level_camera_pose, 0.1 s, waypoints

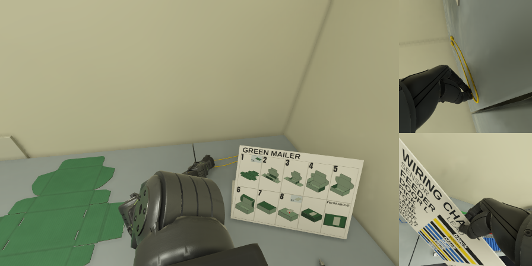R 389 154 -741, -18 98 7, 93 19 -32, 0, tips 12 33 104, 17 43 105, 3 43 104, -11 40 102, -23 41 91. L 22 690 644, -33 60 73, -90 3 -44, 0, tips 11 -33 105, 15 -41 105, 5 -36 62, -8 -34 55, -18 -33 50. Base. Head 77 37. Camera 1557, 0 61 80, 100 0 0
R597538065482598507593519468000t500500500i500500500m500500500r500500500l500500500 L506673411467560573410503456000t500500500i500500500m500500500r500500500l500500500 B500500500 E500500

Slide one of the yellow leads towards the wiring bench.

R597538064482598507593519468001t500530483i499476485m501496498r502494497l499500500 L505674411467560572410503456000t501496499i499499500r500500499l500500499 B500501500 E496501
